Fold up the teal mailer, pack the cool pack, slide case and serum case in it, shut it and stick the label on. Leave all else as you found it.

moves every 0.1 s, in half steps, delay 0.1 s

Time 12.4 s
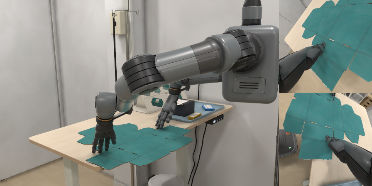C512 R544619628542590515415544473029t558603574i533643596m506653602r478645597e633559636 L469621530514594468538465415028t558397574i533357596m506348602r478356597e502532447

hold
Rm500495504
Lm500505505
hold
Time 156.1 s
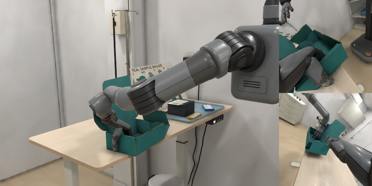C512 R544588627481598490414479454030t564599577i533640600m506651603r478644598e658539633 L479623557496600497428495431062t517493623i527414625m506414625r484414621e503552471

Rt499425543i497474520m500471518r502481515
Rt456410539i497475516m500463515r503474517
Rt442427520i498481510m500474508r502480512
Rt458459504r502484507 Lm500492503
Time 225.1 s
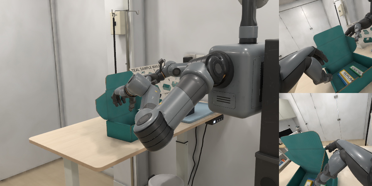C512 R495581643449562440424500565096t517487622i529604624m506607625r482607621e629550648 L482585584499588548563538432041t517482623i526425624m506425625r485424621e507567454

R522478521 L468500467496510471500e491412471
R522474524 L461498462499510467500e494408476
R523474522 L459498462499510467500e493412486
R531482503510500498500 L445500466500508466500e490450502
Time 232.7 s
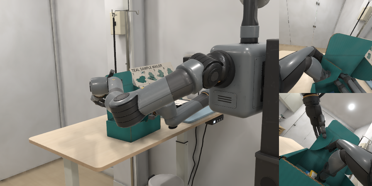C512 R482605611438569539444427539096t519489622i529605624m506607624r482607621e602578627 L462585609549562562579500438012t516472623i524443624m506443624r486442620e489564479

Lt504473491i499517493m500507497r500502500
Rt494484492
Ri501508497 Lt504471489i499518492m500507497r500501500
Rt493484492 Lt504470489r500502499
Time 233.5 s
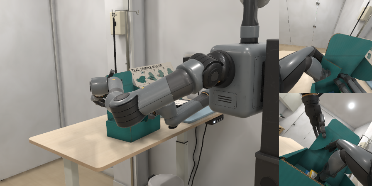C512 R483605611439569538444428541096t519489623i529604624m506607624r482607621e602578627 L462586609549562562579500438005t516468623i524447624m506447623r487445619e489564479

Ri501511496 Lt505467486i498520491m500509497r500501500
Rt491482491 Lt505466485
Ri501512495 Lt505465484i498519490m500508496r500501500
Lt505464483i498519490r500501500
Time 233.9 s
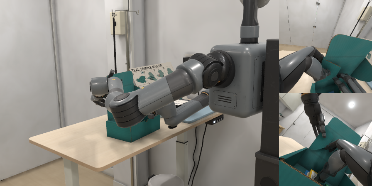C512 R482606611440570538444429542096t519489623i529604624m506607624r482607621e602578627 L462585609549562562579500438004t516469623i524449624m506448623r487446619e489564479

Rt490483492i501512495
Ri501513495
Rt490484492
Lr500501500
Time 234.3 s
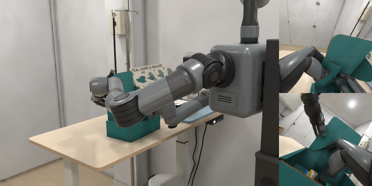C512 R482606611440571538443429542096t519490623i529605624m506607624r482607621e602578627 L462585609549562562579500438003t516468623i524449623m506448623r487446619e489564479

Rt489484492i501513494
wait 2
Rt489483491
hold
Rt489482491 L496506507
R498520499i501513494
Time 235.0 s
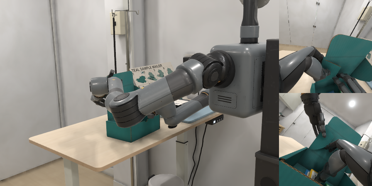C512 R482606611440571538444429543096t518490623i529605624m506607624r482607621e602578627 L462586609549562562579500438003t516468623i524449623m506449622r487447619e489564479

hold
Rt489482490i501513493
hold
Rt489481490
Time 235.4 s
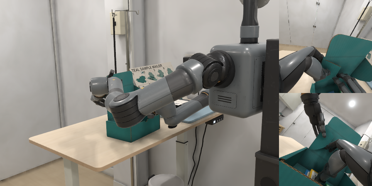C512 R482606611440571538443429543096t518490623i529606624m506607624r482607621e602578627 L462586609549562562579500438003t516468623i524449623m506449622r487447619e489564479

R500518497t492491496i501509496m500497501r500498500
R516490500t497505500i500503499m500491501r501493500
R536452501t499512501i500501500m500487501r501488500e530478536
R547414498510494506500t502515501m500489500r501489500e533468541 L496504502i499518491r500501500
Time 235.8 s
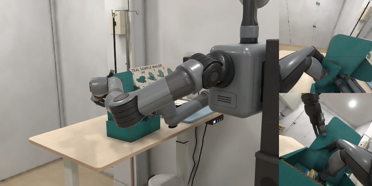C512 R484604611441571538442429541096t514492623i529607623m506601625r483600622e605576630 L462586610549561562579499438003t517468623i524449623m506448623r487447619e489564479

R549402489505494504500t502513500m500489499r501490499e531468537 Lt505465484i498520491m500510496r500502499
R557422480489492491500t501511500m500489500r501489500e537474534
R568446469471488478500t500513500m500488500r501488500e547478532 L500504500502500501500
R581466469461484469500t500516500m500488500r501488500e558478531 L515508489514500517500
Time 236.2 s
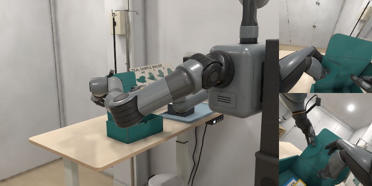C512 R496586607442575532438434541071t517509624i529606623m506586625r484587621e614571638 L461586609549561562578500438001t516466623i524449624m506448624r487447619e489564479

R590480474456482465500m500488500r501488500e568476531 L537512471529500537500
R592488476456484465500t500503500m500493500r501489500e569472530 L552520463535500548500t505465483i498521489
R585492478459486468500t500501500m500495500r500495500 L554528467538502551500
R549490471474490478500m500496500r500497500 L547538472538502551500
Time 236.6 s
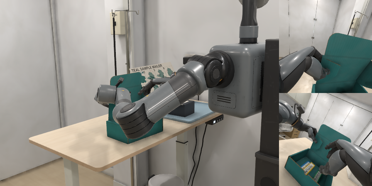C512 R516583600460592498420466549053t517521624i529606623m506573625r485572621e628565644 L468586603532558575574535442000t516466623i524449624m506448624r487446619e503578468

R505486457492496488500m500497500 L541546477539500549500
R480482446499500492500t500502500 L535558477538500548500
R474480444t500500499i499494502r499509500 L531566476536500547500
R474478444501500496500t501511498i499488504m500496499 L524568481524500531500
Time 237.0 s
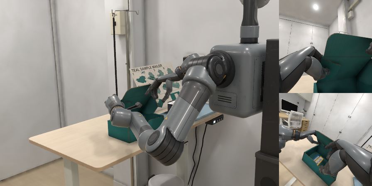C512 R518579589469594490416477549050t517522624i529606624m506570625r485571621e617564642 L476593598513541590552575459000t516465623i524449624m506448624r487446620e521592465

R476478445503500497500t502524493i499483503m500492497e427484480 L520570486
R473480445503500497500t504534487i499481501m500489496e429482476 L512560492
R472488447t503527489i499482500r500499500e434488470 L503534497t508462481i499515492
R466510460500500497500t498479506i501514497m500508502e450496473
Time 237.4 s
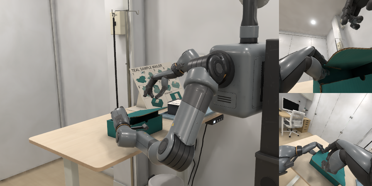C512 R513575577471595492415479549005t519550615i527581628m506561621r484580621e601561636 L480602595508534594544583466001t513468623i523453623m506446624r486442621e525594465

R460534479t497470511i502516497r500495500 L500520500495500496500
R467560496500500500500i501507498m500509503r500495500 Lt509463481i499517490m500512494r500505498
R479580503i499493499r500495500
R489562504i499490500r500495500
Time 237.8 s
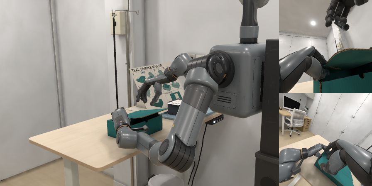C512 R506584573472596492415480549039t517525624i528591625m506570624r485575621e598565633 L480603595508534594543584466001t513467623i524453623m506446624r486441621e525594465

R495524503i499490500
Ri499489500
Ri499489500 Li499517491r500504499
Rt500507498i500497499m500498499
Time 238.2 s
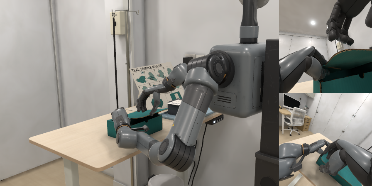C512 R505590573472596492415479549034t517524624i526577625m506570625r485571621e599566632 L480603595508534594543583466001t513467623i524453623m506446624r486441620e525594465

R499500502t502520494i500493498m500494498
R500500503t500499500i500496500m500500501
R502498501m500502501
Rt499488503
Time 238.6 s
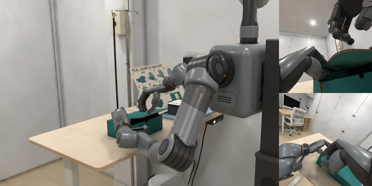C512 R506590573472596492415479549021t518532622i526570624m506568624r485571621e599566633 L480603595508534594543583466001t513467623i524452623m506445624r486441620e525594465

R499500502
Re497490503
hold
R496506499500502500500 L497520500497502495500
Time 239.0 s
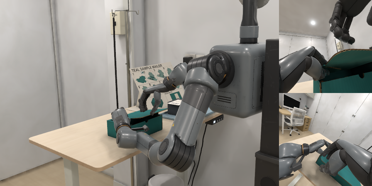C512 R506589573472596492415479549030t517524624i526570625m506570625r485571621e599565633 L480603595508534594543583466001t513467623i524452623m506445624r486441620e525594465

R488526492500512500500 L497520500497512495500
R482544484500518500500 L496520499497518495500
R486546488502512501500 L494520500
R498542496505504504500
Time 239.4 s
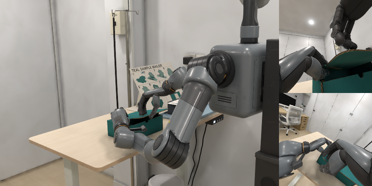C512 R504595571471596495420479556030t517524624i526570625m506570624r485571621e596569628 L480603595515535593541583462002t513467623i524452623m506445624r486441620e519590464

R502546501505500507500
R495554506505500510500r500499500
R487556512507500511500e510512501 L496518499
R482550519508500512500r500499500e507506501 L496516502498502493500
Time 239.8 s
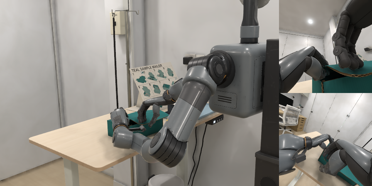C512 R503604571464593500422470555030t517523624i526570625m506570624r485571621e597572628 L480603595515535592541583461002t513467623i524453623m506445624r486441621e518590464

R480522517507500511500 L493506502492502488500
R481490516505500510500 L489494507484502481500
R483460517505500507500 L485476511478502473500
R486442520505500507500r500505502 L487466512472502468500
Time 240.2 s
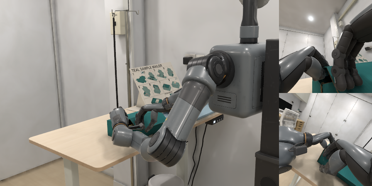C512 R500605574457590505425461553030t517523624i526570625m506570625r486566619e597571628 L479601596519540590547576456002t512467623i523453623m506445625r486439621e516587463

R485446521503500505500r499506502e495474512 L487468512472502468500
R481462523503500505500r499507503e495476512 L487474512475500474500
R479480524506500508500r499508503 L489480509481500479500
R481496523508500512500r499509503 L493488505486500486500
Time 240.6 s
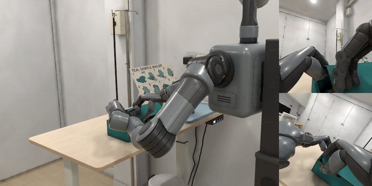C512 R496594578453588508427456552030t517523624i526570625m506570625r486566620e596567630 L477595598528551582560557444002t512467623i523453623m506445625r486440621e508579463

R479508522508500512500r499509502 L496494502492502491500
R480516520508500512500r499509502
R483518517508500512500r499510502 L500502497498500499500
R487518512505498510500 L504506495502500501500
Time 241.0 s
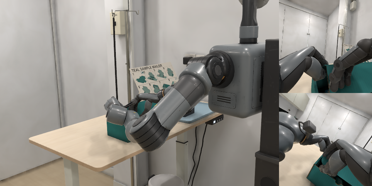C512 R492596582444582515432445548030t517523624i526570625m506570625r486568621e596568630 L476594599530552580562553442001t513467623i524452623m506445625r486440621e506577463

R491520508503498505500r499510501 L506510492506500505500
R496522505 L508514491508500509500
R500526500e501502498 L511520491511500512500t510464483m500514493r500507498
R501526498 L511522491514502514500
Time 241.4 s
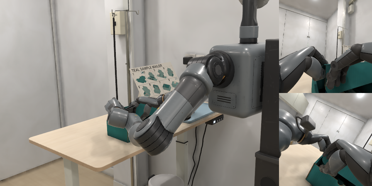C512 R492600582442580516434442547030t517523624i526570625m506570625r485570621e597570629 L477595598526550583559560445001t513466623i524452623m506445625r486439621e511582462

R503526500 L512524489515502516500
R503526500 L511524491512500513500
R500516503 L508518494506500508500
hold
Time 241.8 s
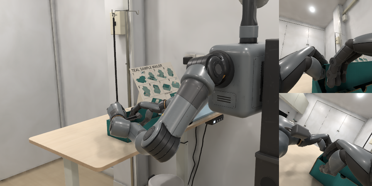C512 R493605580442580516434442547030t517523624i526570625m506570625r485571621e597572628 L478599596521542588551572453001t513466623i524452623m506445625r486440621e515586463

hold
R496496507 L503506500
R505472504498500496500
R515448505496502492500e500478516
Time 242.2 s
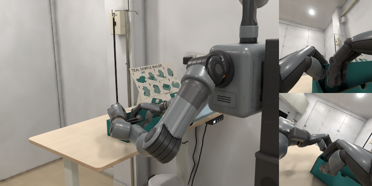C512 R494604580442580516433443547030t517523624i526570625m506570624r485571621e598571628 L478599596521542588550573454001t513466623i524451624m506445625r486440621e515586463

R517440523493506484500e505470522
R518444541488508474500r500503500e512470526
R514450554488508471500r500501500e514466527
R511462554489508472500r500495499
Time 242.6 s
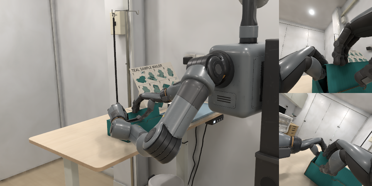C512 R498591587457590512428458556030t517523624i526570625m506570625r485577622e600565634 L478599596521542588550573453001t513466623i524452624m506445625r486440621e515586463

R495492549493506481500r501494499
R482524537496502492500
R485532521
R494526508
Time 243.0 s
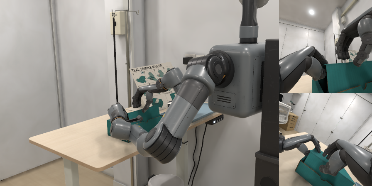C512 R497593595466594509426467559030t517523624i526570625m506570625r485571621e601564635 L479599596521542588550573453001t513466623i524452623m506445625r486440621e515586463

R498514499500500500500 L501506498
R501506498
Lt511464482
hold
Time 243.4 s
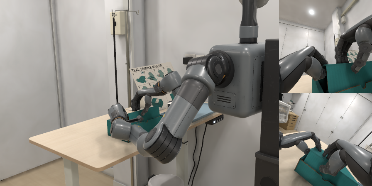C512 R497595595466594509426467559031t517523624i526570625m506571625r485571621e601565635 L479599596521542588550573453002t513466623i524452623m506445625r486440621e515586463

L500500500500500500500
hold
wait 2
Lt509469486i499515492m500512494
Lt504486496i499506497m500505498r500502499
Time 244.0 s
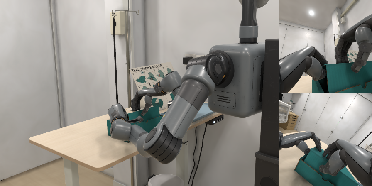C512 R497595595466594509426467559031t517523624i526570625m506571624r485571621e601565635 L479599596521542589549574454002t513467623i524452623m506445625r486440621e515586463

Rm500499500 Lt500501500i500499500m500499500r500499500
hold
Lt500501500i500498500m500498500r500498500
Lt501501500i500498500m500497500r500497500
Lt501503499i501495500m500494500r500495500
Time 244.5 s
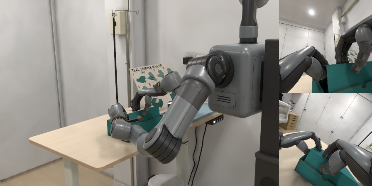C512 R497595595466594509426467559031t517523624i526570625m506570624r485571621e601565635 L479599596521542588550573453008t512471624i524450623m506443625r486438621e515586463

Lt503507499i501484501m500489499r499490500
R500502500 Lt505506500i501485501m500491500r499493500
Lt506504500i501489501m500495500r500497500
Lt505501500r500502500
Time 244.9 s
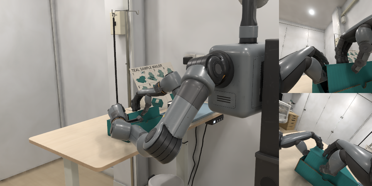C512 R497595595466594509426467559031t517523624i526570625m506570624r485571621e601565635 L479599596521542588550573453028t516479623i525434624m506433625r485429621e515586463

L503502497498500499500t504499500r500503500
R500502500498500499500 L502506491497500497500t503498500
R501504498 L500500466t502497500
R501508498498500499500m500499501 L496488436t501497500
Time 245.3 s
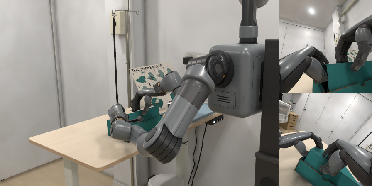C512 R496596595466594509426468559030t517523624i526570625m506570624r485571621e601565635 L479600593521543588550572452029t519478623i525433625m506433625r486432621e516584460

R505518494497500495500 L492476420501500498500t500497500
R508530491494500492500 L488470424
R506534492492500491500 L490478450t498498500
R504536495492500491500 L493490478t498498500
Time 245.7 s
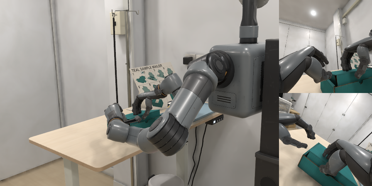C512 R498601594471596505424474560031t517523624i526570625m506571626r485571621e601567634 L477594577521543588551572453026t518475623i525433625m506433625r486432621e518573449

R503530497494500492500m500499499 L497496495
R501522498
R500518500498500499500m500499499 L500500500
R500516500498500499500e502500501
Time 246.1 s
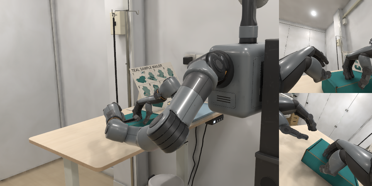C512 R498606593475597503424478561030t517523624i526570625m506570624r485571621e602569633 L476594577521543588551572453024t517474623i525433625m506433625r486432621e518572448

R503512500
hold
hold
hold
Rm500497501
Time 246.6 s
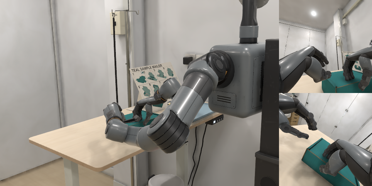C512 R498607593474597503424478561031t517523624i526570625m506571624r485571621e602569633 L476594576521543588551572453024t517474623i525433625m506433625r486432621e518572448

L500500500
L501498498
L501498498
hold
hold
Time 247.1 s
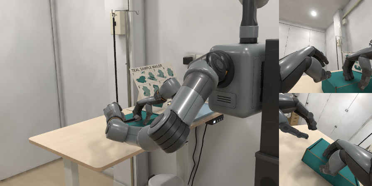C512 R498607593474597503424478561031t517523624i526570625m506571624r485571621e602569633 L477594576521543588551572453024t517474623i525433625m506433625r486432621e518572448

hold
R500512500m500497501e510534485
R500510500e519568466
Rm500497501e522580453
Re523578446
